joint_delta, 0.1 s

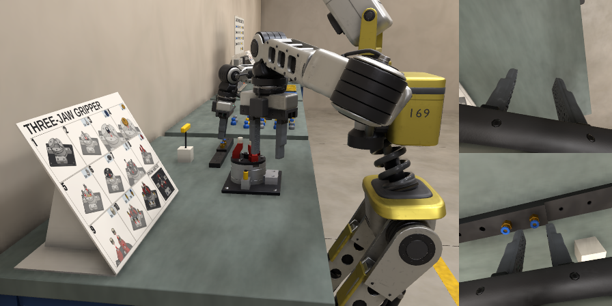R joints 91 63 -90 104 -95 84 -138, 463 -304 933, 14 0 -99, 1 100 0, 30. L joints 122 76 -99 136 -68 99 -59, 280 264 1029, 0 0 -100, -86 51 0, 50. Torso joints 383. Base. Camera 242 1135 1257, 13 -96 -26, -99 -13 0

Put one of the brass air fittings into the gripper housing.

R486502495502489485502502 L500500500500500500500501
